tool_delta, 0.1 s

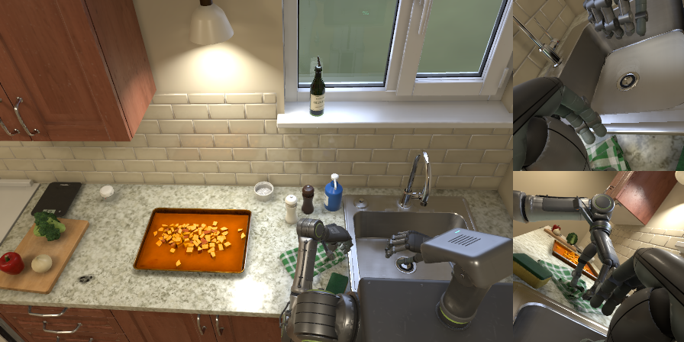R 430 1304 894, -59 79 16, -76 -62 21, 40, tips 18 26 148, 25 84 149, 5 84 149, -15 85 145, -33 88 130. L 232 1336 947, 5 100 2, -87 5 -48, 40, tips 18 -27 148, 25 -85 149, 5 -85 149, -15 -85 144, -33 -88 130. Camera 2292, -4 68 73, 100 7 0

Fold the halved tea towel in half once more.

R500500500500500500499t500500500i500500500m500500500r500500500l500500500 L497510465500500500501t500500500i500500500m500500500r500500500l500500500
